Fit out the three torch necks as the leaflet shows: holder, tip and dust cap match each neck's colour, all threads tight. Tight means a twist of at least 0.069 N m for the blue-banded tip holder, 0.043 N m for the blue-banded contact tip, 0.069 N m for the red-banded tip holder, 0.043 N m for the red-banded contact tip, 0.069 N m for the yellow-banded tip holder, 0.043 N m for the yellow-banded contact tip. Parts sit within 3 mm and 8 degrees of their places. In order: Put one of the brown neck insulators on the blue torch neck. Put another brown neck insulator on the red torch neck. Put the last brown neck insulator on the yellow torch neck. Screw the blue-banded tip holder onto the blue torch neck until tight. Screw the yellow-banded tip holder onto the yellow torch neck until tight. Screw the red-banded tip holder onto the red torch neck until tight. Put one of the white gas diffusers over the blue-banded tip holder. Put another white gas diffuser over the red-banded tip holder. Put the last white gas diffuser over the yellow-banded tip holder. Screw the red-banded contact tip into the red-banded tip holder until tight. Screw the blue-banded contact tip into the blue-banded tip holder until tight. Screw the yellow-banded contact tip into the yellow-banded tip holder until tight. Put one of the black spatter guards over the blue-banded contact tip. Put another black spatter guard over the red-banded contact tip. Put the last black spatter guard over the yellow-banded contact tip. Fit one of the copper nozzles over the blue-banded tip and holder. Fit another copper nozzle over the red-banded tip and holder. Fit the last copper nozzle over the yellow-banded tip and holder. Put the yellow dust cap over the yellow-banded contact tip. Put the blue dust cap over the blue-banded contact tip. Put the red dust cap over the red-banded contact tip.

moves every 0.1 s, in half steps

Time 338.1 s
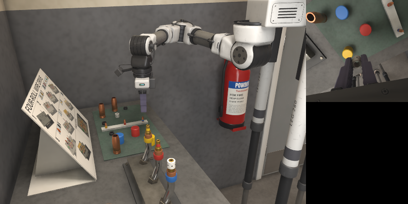C522 R487592456500600501499499600017e528533536

R517466399
R517468399
R520468400
R520466400e440480420
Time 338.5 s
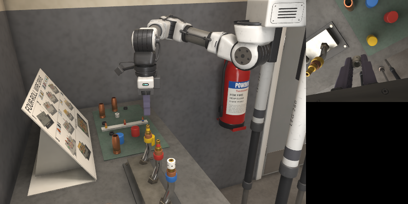C522 R491584431500600501499499600017e514527521

R517466399
R517468399
R517468399
R519470399
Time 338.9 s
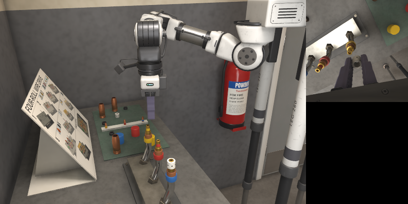C522 R495577409500600501499499600017e503522502

R518474397
R518490401
R516508411
R510526440e483518444
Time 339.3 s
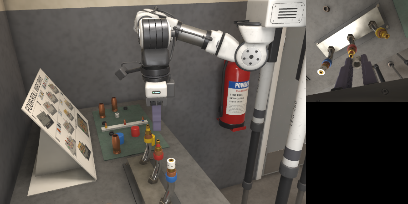C522 R498576389500600501499499600017e497518481

R505536473e488524475
R501526493
hold
hold
R500500500
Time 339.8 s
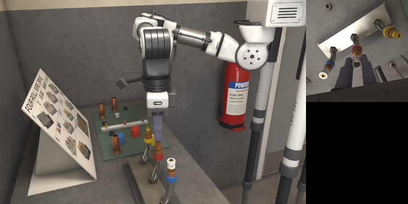C522 R499580387500600501499499600017e495522478

hold
R500504500499498498500
R500508500
R500510500
R500512500
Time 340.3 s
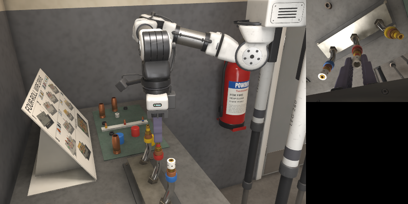C522 R499582387501600500498500600017e495523478

R500516500
R500522500
R500522500
R500516500
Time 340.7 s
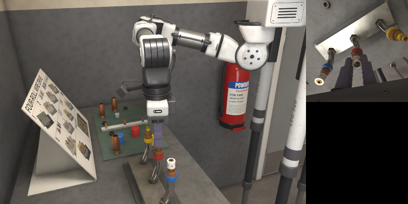C522 R499586387500600501498499600017e495524478

hold
R500502500
hold
hold
R500500500500500500512
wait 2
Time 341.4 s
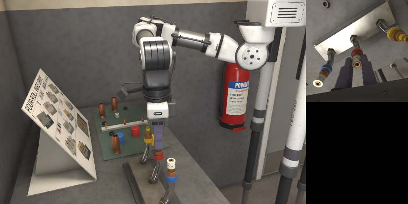C522 R499587387500600501498499600017e494525478

hold
hold
hold
R500486500
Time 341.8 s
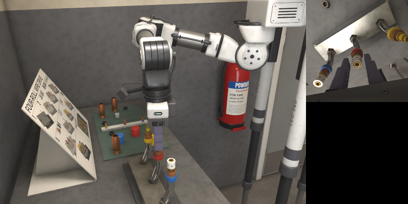C522 R499587387500600501498499600029e494525478

R500462500
R497438508
R490422522
R482438546
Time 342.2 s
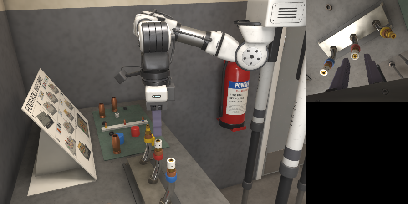C522 R498574389500600500498500600029e496519480

R471478575
R464512594
R460526598e524526590
R462530597e528532588
